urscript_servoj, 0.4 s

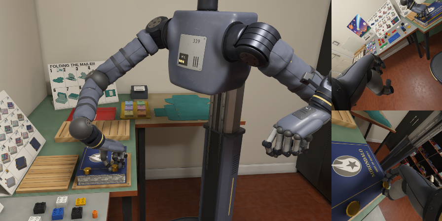R joints 51 23 -78 79 90 -101 -125, 380 -110 76, -7 2 -100, -100 0 7, 17, tips 14 31 124, 24 62 125, 6 64 125, -10 43 56, -22 42 51. L joints -47 34 73 135 93 -90 -33, 229 434 303, 0 0 -100, -88 48 0, 22, tips 16 -21 107, 17 -73 108, 6 -44 74, -10 -40 66, -21 -39 60. Torso joints 810. Base. Camera 823 685 631, -61 -71 -35, -76 65 2
servoj([0.8842, 0.4096, -1.3692, 1.3776, 1.5671, -1.7687, -2.1856]) # right
rq_move(210) # right
set_thumb([0.014, 0.031, 0.124]) # right
set_index([0.024, 0.062, 0.125]) # right
set_middle([0.006, 0.064, 0.125]) # right
set_ring([-0.010, 0.043, 0.056]) # right
set_little([-0.022, 0.042, 0.051]) # right
servoj([-0.8174, 0.5961, 1.2727, 2.3507, 1.6153, -1.5747, -0.5818]) # left
rq_move(196) # left
set_thumb([0.016, -0.021, 0.107]) # left
set_index([0.017, -0.073, 0.108]) # left
set_middle([0.006, -0.044, 0.074]) # left
set_ring([-0.010, -0.040, 0.066]) # left
set_little([-0.021, -0.039, 0.060]) # left
set_torso([0.810])
set_base([0.000, 0.000, 0.0000])

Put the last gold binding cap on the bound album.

servoj([0.8787, 0.4142, -1.3703, 1.3865, 1.5637, -1.7641, -2.1823]) # right
rq_move(250) # right
set_thumb([0.016, 0.050, 0.118]) # right
set_index([0.022, 0.054, 0.122]) # right
set_middle([0.006, 0.053, 0.120]) # right
set_little([-0.021, 0.041, 0.051]) # right
servoj([-0.8178, 0.5948, 1.2742, 2.3509, 1.6163, -1.5753, -0.5828]) # left
rq_move(197) # left
set_ring([-0.010, -0.040, 0.065]) # left
set_base([0.000, 0.000, -0.0001])
